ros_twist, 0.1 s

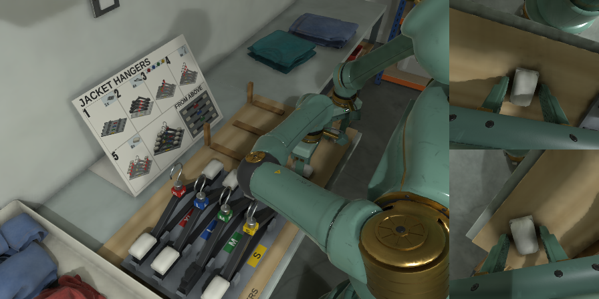R 333 -356 25, 1 0 -100, 57 82 0, 50. L 354 -164 24, 0 0 -100, -5 100 0, 50. Base. Camera 132 580 807, 40 -60 -69, -84 -54 -1

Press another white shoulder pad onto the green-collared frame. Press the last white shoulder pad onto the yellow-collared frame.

right_twist: {linear: {x: 0.002, y: 0.003, z: -0.004}, angular: {x: 0.00, y: 0.00, z: 0.00}}
right_gripper: {position: 0.010}
left_twist: {linear: {x: 0.000, y: 0.003, z: 0.002}, angular: {x: 0.00, y: 0.00, z: 0.00}}
left_gripper: {position: 0.010}
cmd_vel: {linear: {x: 0.000, y: 0.000}, angular: {z: 0.00}}
